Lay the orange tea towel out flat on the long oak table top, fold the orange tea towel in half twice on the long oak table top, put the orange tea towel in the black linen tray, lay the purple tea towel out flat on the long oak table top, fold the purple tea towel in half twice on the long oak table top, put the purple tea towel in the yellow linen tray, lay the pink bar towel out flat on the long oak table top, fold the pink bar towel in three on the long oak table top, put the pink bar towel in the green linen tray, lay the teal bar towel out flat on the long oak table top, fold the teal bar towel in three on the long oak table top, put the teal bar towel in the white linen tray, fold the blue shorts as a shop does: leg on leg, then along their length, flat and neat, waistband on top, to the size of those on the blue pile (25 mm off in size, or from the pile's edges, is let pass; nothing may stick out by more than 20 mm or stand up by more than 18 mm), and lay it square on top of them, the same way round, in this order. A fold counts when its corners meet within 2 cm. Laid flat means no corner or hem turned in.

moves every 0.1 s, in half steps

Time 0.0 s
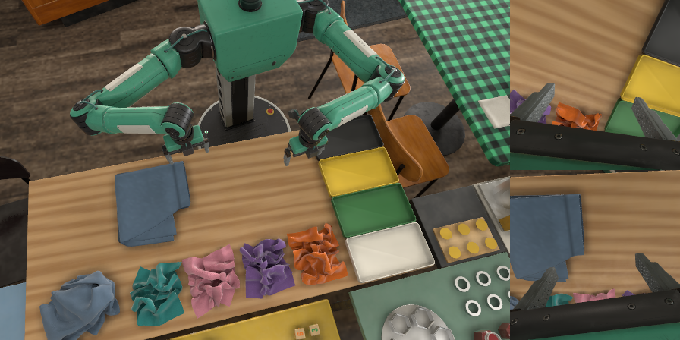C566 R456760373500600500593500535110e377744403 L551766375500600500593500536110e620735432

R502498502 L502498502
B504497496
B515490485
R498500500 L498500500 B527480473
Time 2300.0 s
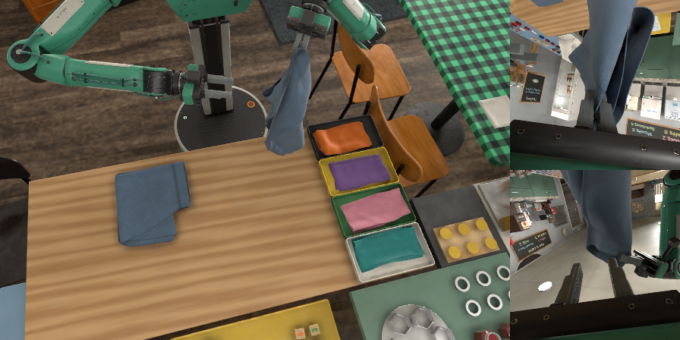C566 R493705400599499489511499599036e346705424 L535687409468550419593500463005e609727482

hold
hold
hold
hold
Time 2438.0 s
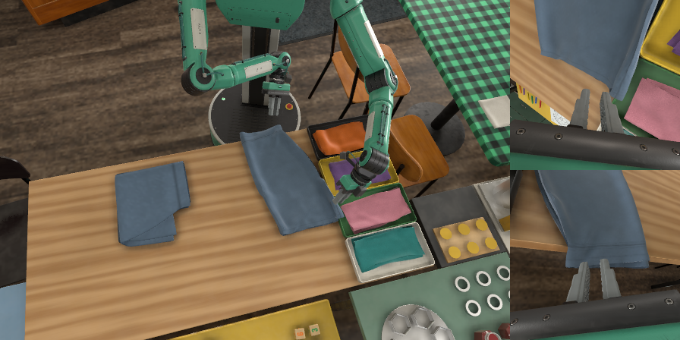C566 R531809446492564423415456472016e459747443 L584795346465588468585544529016e630761452

R472474499506500478500 L469454509510502479500
R472474497506500478500 L469452509510500479500
R472474497508500479500 L469452509508500479500
R472472497508500477500 L471452509508502477500e476464461
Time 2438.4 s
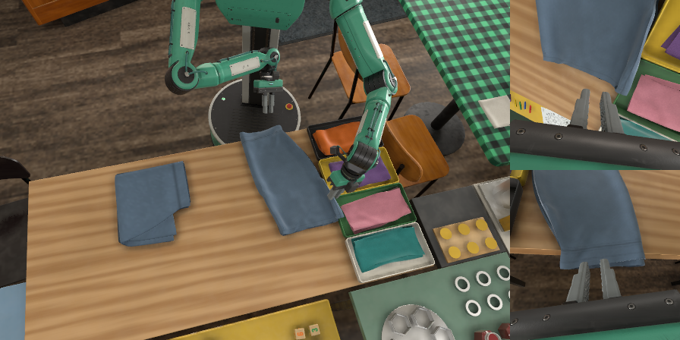C566 R525803445503568427409472470016e445744442 L578786347480594474591528530016e625756445

R474474497506500478500 L473456509508502479500
R484482500 L483470506505500486500
R494494501500500496500
hold
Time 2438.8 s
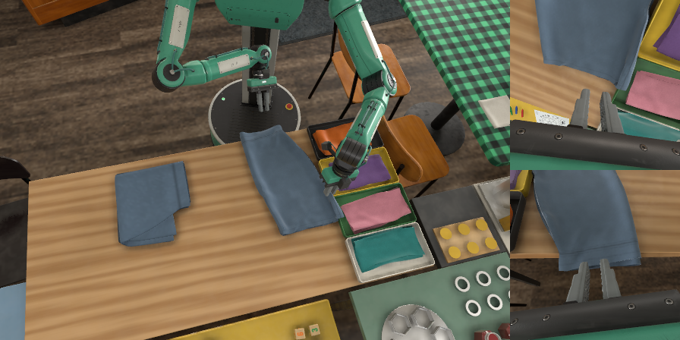C566 R522800445510570429406483469016e436742442 L574780348490597478594517531016e622751440

hold
hold
L496496504
hold
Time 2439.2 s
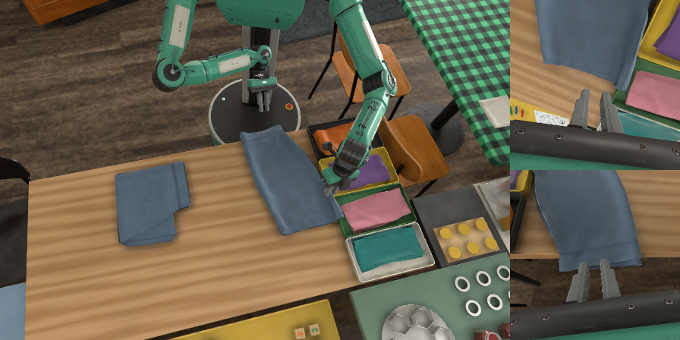C566 R522800445510570429406482469016e436742443 L574780348489597478594517531016e622751440

R498500504
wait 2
R498498502
hold
B500497505
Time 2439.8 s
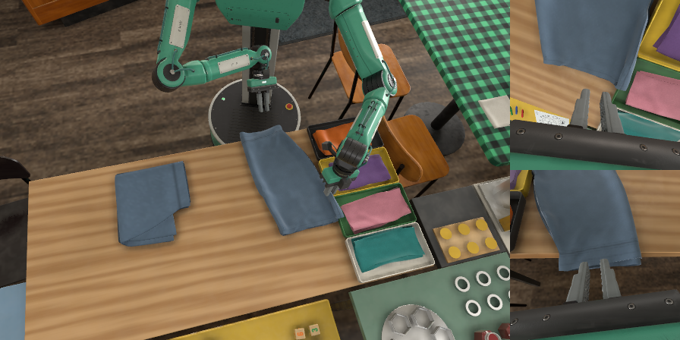C566 R522800445510570429406482469016e436742443 L574780348489597478593517531016e622751440

B500487518
B501474536
B502463551
B502458559
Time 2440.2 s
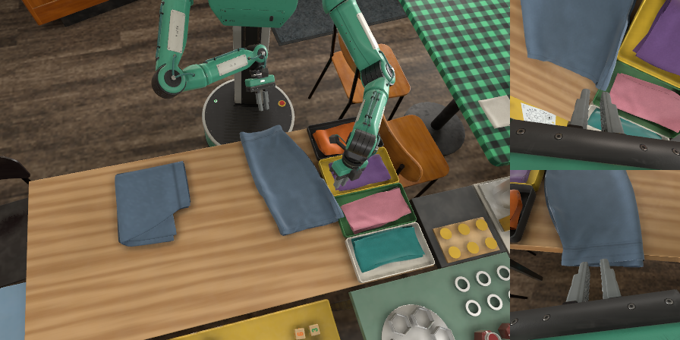C566 R521800447518570431411482459016e436742436 L585780357492597477589517542016e622751451

B502458559
B502463551
B501473538
B500487519
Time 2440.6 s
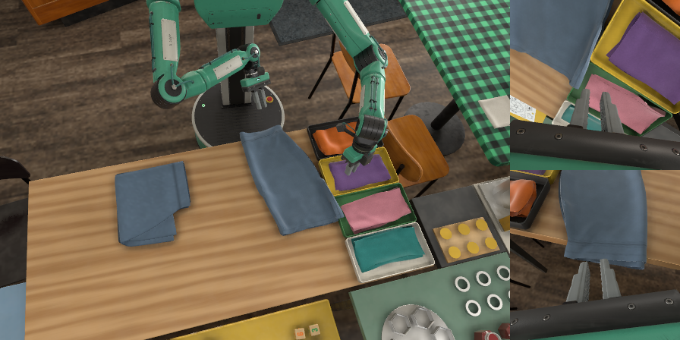C566 R520800449528570434417483447016e438742426 L595780369495597476583517553016e619751469

hold
hold
hold
hold
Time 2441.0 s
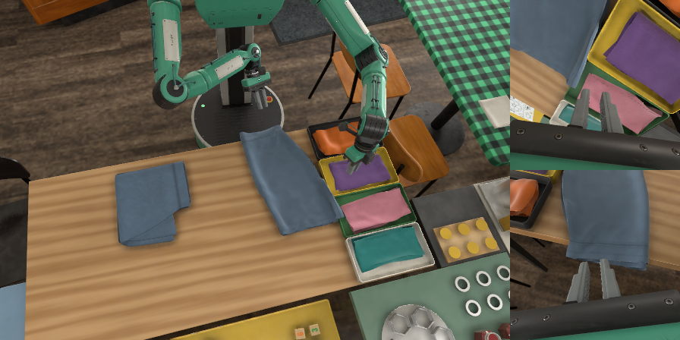C566 R521800449528570434417482447016e438742425 L596780369495597476583518554016e619751470

hold
R492498499503510490540 L488498515499512492540
R490498499506520480540 L483500528497526486540
R488498499506524477540 L479500534496532481540
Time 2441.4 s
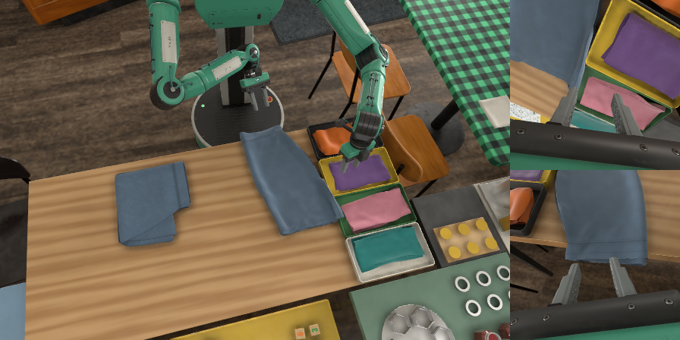C566 R519800448528569433411492455052e436745426 L594780372499597475590512543056e620751472

R488498499506524477540 L479498534496530481528
R488498497507524475528 L479498532498530482500
R488498497507524475500 L481498532498530482500
R488498497506524477500 L479498532498530482500
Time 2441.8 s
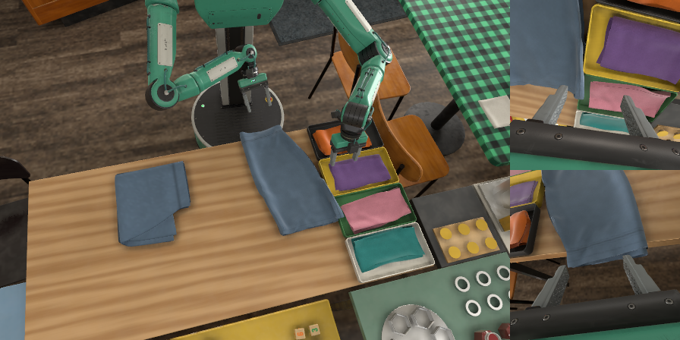C566 R517800448528568432405510471084e430751429 L590780379506596472598500521075e624752476

R488500499506524477500 L477498532498532482500
R488498497504524476500 L477498530498532484500
R486498497506524477500 L477498532498530484500
R488498499506524477500 L477498532498530482500
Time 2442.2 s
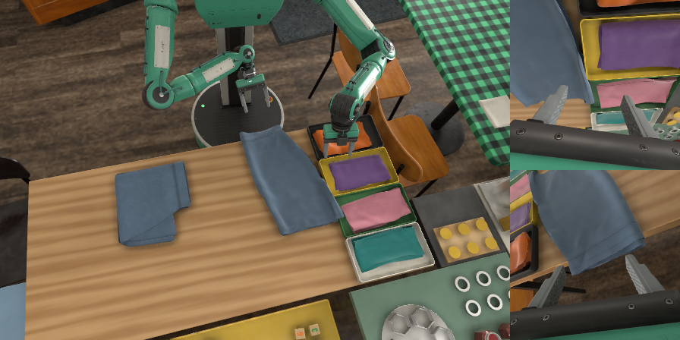C566 R515800447527566430405528490084e425757433 L585780386512594468599487499075e627751479

R488498499506524477500 L477498532498530482500
R488498499506524477500 L477498532496530481500
R486498497506524477500 L477498530496530481500
R486500497506524477500 L475498530498530484500
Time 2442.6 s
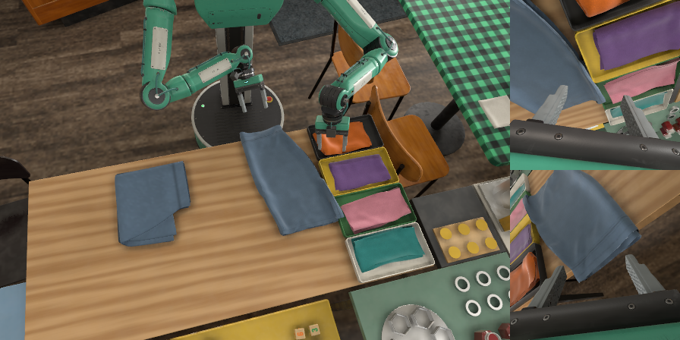C566 R513800446526565429411544508084e420763437 L581780392517591462593473477075e630750482

R488498499506524477500 L475496530498530484500
R488498499506524477500 L477496532498530482500
R488498499504524476500 L479498532498530482500
R488500499506524477500 L477498532498532482500
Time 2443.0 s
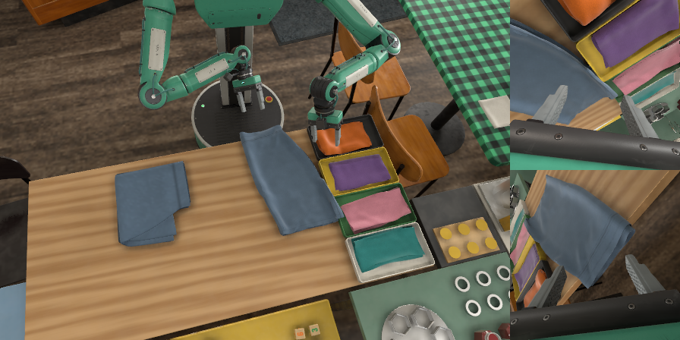C566 R510800445524564427423558526084e416769442 L576780398519588456581461457075e632749484

R488498497506524477500 L477498532496532481500
R488498497506524477500 L477498532496530483500
R488498499506524477500 L477498532498530484500e511488507
R488498499506524477500e484516519 L477498530498530482500
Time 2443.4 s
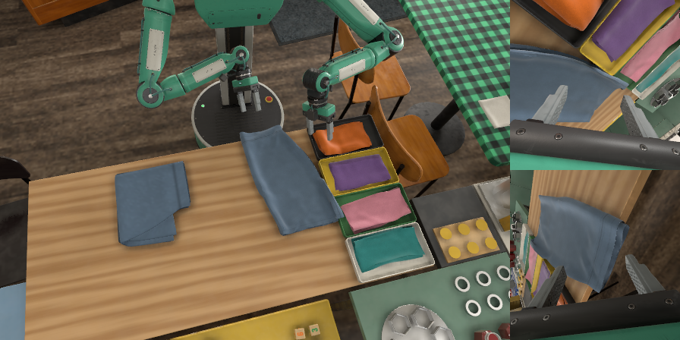C566 R508800445522564427440568542084e412774447 L571780405519584449564450441075e635748487

R488498499506524477500 L477498528498530482500
R488500499506524477500 L477496528498530482500
R486500499506524477500 L477496530496530481500
R486498499504524476500 L475496530496530483500
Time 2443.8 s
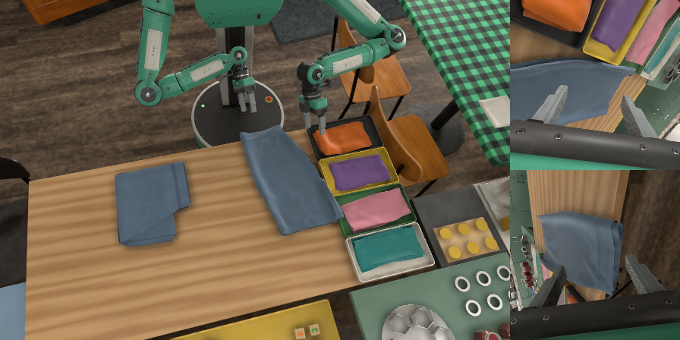C566 R506800444520564426462575554084e409778452 L567780411518580443541441431075e636746488

R488498499504524476500 L475498532498530484500
R488498499506524477500 L475498532498530482500
R488502499506522478500 L473500533496528481500
R488506499494512483500 L466516543487518487500
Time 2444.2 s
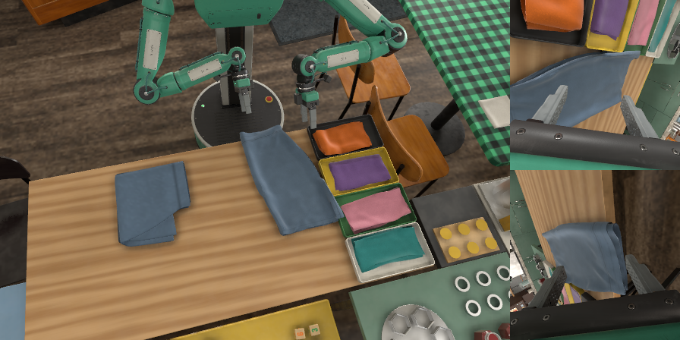C566 R504800443518564425484577562084e407782458 L562780418516576437518435427075e637745489

R486512499483504490500 L460534554479506492500
R484514498477500494500 L456542560473502493500
R486514499477500494500e480496504 L456542560473500493500
R486516499476500496500 L456542564473500493500
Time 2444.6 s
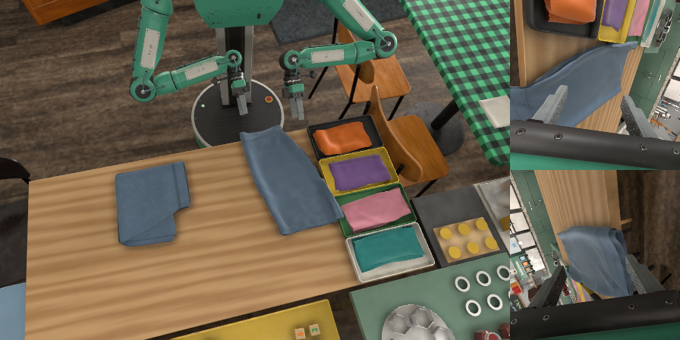C566 R501804442520549415489587548084e402782461 L552789430518561423514421440075e633756493

R486514499476500496500 L453542566473500493500e464562515
R484516498478500494500 L456542564473500493500e460560516
R484516498478500494500 L457544564473500493500e458562520
R484516500476500496500 L458544562473500493500e456562522
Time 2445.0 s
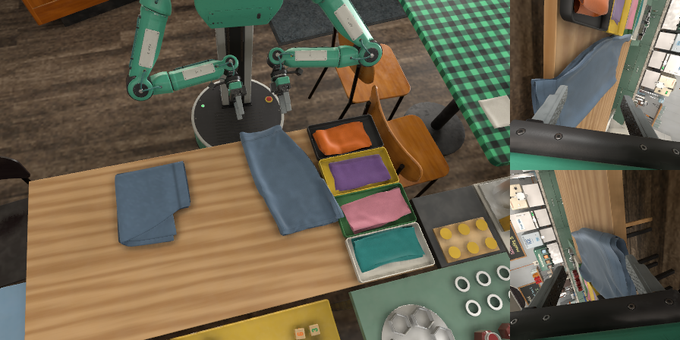C566 R498807442522534408492594533084e398782463 L543799444521544412510410457075e625769497

R488514503478500496500 L458542558475500493500e455562530
R492508501486500497500 L472526537482500496500e469540527
hold
hold
